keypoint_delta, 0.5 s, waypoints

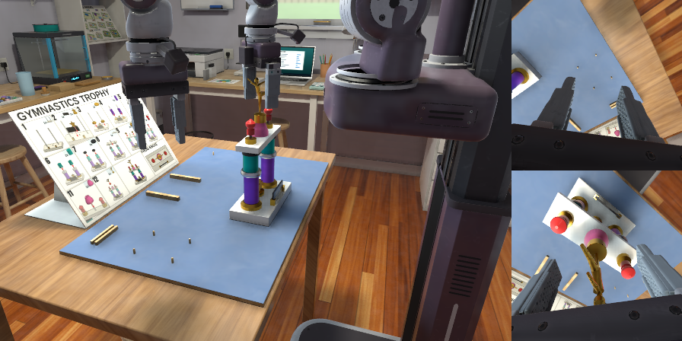R 10 188 841, 0 100 0, 46 0 -89, 94. L -157 195 582, 0 100 0, -90 0 -43, 53. Base. Camera 471, 0 40 92, 100 0 0

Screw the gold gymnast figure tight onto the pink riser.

R499500500516501463485501538 L500500500500500500500500500 B500500500
